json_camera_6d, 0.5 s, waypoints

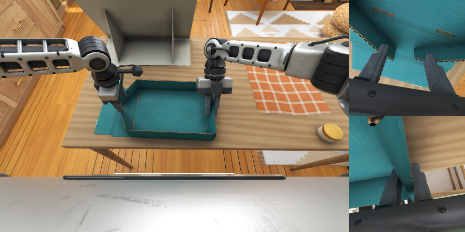R 133 -14 548, 2 92 40, 100 -2 2, 17. L -188 -52 541, -1 44 90, 4 90 -44, 55. Base. Head 0 63. Camera 524, 0 -46 -89
{"right": {"position": [0.133, -0.014, 0.548], "rotation": [-0.023, -0.397, 0.917, 1.000, -0.024, 0.015], "gripper": 0.017}, "left": {"position": [-0.188, -0.052, 0.541], "rotation": [0.999, -0.028, 0.024, 0.035, 0.899, -0.436], "gripper": 0.055}, "base": [0.000, 0.000, 0.000], "head": [0.000, 1.100]}

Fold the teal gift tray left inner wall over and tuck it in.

{"right": {"position": [0.133, -0.014, 0.550], "rotation": [-0.023, -0.398, 0.917, 1.000, -0.024, 0.015], "gripper": 0.015}, "left": {"position": [-0.187, -0.042, 0.551], "rotation": [0.999, -0.029, 0.017, 0.033, 0.888, -0.459], "gripper": 0.057}, "base": [0.000, 0.000, 0.000], "head": [0.002, 1.099]}
